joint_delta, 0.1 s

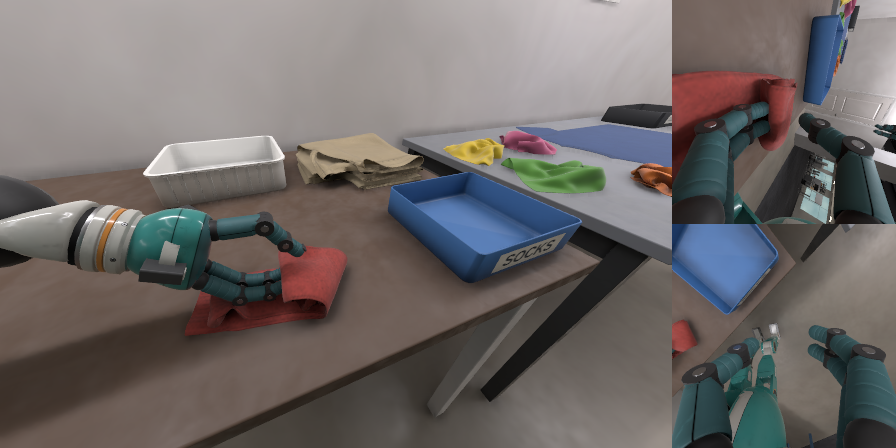R joints 114 86 -95 108 -68 86 -37, 415 -316 281, 0 1 -100, -20 -98 -1, 55, tips 0 -37 145, 12 35 147, -12 35 147. L joints 43 72 -71 120 -100 4 -22, 386 103 54, 37 -81 -46, 20 -41 89, 32, tips 0 25 146, 12 -24 147, -12 -23 147. Torso joints 484. Base. Head 8 35. Camera 195 12 258, 81 11 -57, 14 -99 0

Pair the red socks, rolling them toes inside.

R500500500500500500500501t500500500i500500500m500500500 L515512485507517491492511t500506500i500494500m500495500
